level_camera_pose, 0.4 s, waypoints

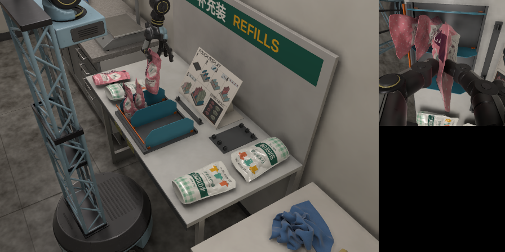R -186 950 1631, -17 98 -10, 84 20 50, 1, tips 0 -15 177, 30 95 176, 0 9 180, -30 95 176. Camera 1301, 0 66 75, 100 0 0
R454738658483598490584520550001t500500500i500500500m500500500r500500500

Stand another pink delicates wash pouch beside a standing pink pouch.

R453762655483598490584520550000t500512495m500479490
